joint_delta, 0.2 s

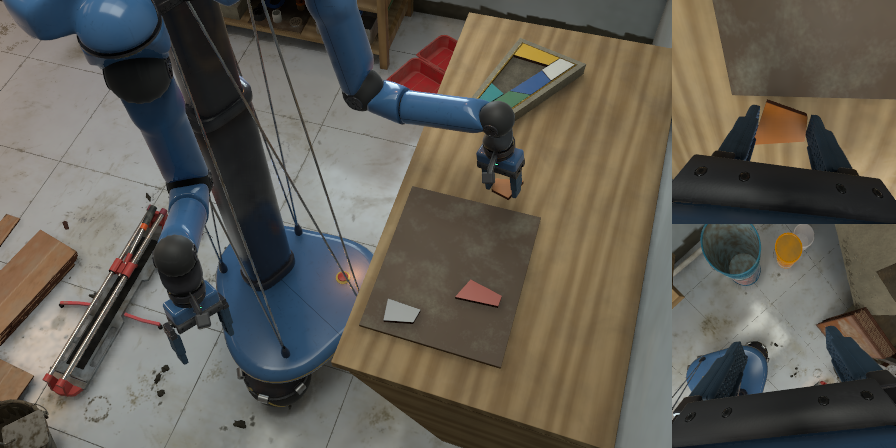R joints 35 -10 136 0 -106 149, 347 -399 199, 27 -18 -95, -8 -98 17, 94. L joints 19 5 99 0 -94 85, 481 354 84, 16 5 -99, -96 -23 -17, 56. Torso joints 806. Base. Camera 1039 -545 1511, -45 33 -83, 68 72 -8

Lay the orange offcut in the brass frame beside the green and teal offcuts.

R500501499500500500500 L551427576493584436490 B500500500
